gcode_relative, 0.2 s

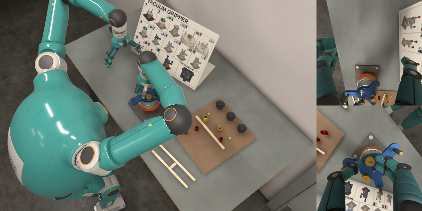R 385 -27 159, 0 0 -100, -77 64 0, 30, tips 0 -24 146, 12 23 147, -12 23 146. L 384 218 164, -1 0 -100, 100 9 -1, 126, tips 0 84 140, 12 -83 141, -12 -83 141. Base. Camera 63 -672 1284, 25 44 -86, 87 -50 0

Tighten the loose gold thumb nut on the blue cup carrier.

T1 G91 G1 X0.6 Y0.5 Z0.2 A0.0 B-0.1 C22.4 S30.5
